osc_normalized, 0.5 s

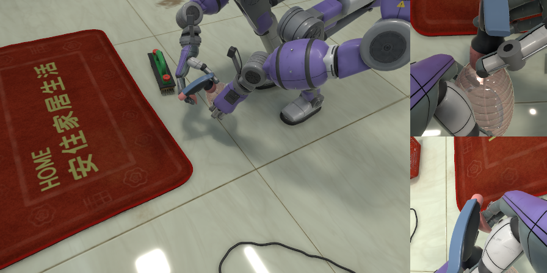R 395 2 181, -28 86 -44, 78 -6 -62, 80, tips 15 0 124, 21 93 125, 4 96 125, -13 92 122. L 315 7 118, -41 -57 -71, -77 -19 61, 81, tips 16 -1 124, 21 -96 125, 4 -97 125, -12 -91 122. Base. Camera 760 539 775, -37 -50 -78, -86 50 9

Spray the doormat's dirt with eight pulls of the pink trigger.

[0.000, -0.004, -0.003, 0.000, 0.000, 0.000, 0.74, 0.017, 0.317, -0.047, 0.001, -0.207, -0.008, 0.003, -0.105, -0.005, -0.001, -0.049, 0.007, 0.000, 0.000, 0.000, 0.000, 0.000, 0.000, -0.37, 0.000, 0.000, 0.000, 0.000, 0.000, 0.000, 0.000, 0.000, 0.000, 0.000, 0.000, 0.000, 0.000, 0.000, 0.000]
